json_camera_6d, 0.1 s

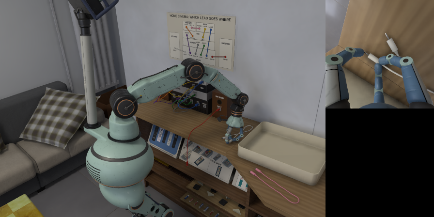R 401 183 1595, -9 95 29, 67 -15 73, 27, tips 0 -48 142, 8 1 136, -8 1 135. Base. Camera 923, -7 -89 -45
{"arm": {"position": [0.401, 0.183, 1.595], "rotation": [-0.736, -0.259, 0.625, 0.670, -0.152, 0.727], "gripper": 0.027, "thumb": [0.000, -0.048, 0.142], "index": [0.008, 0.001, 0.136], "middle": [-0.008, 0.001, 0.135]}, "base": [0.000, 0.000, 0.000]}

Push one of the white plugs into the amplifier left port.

{"arm": {"position": [0.399, 0.166, 1.585], "rotation": [-0.736, -0.259, 0.625, 0.670, -0.152, 0.726], "gripper": 0.012, "thumb": [0.000, -0.048, 0.141], "index": [-0.002, 0.000, 0.130], "middle": [0.001, 0.000, 0.130]}, "base": [0.000, 0.000, 0.000]}
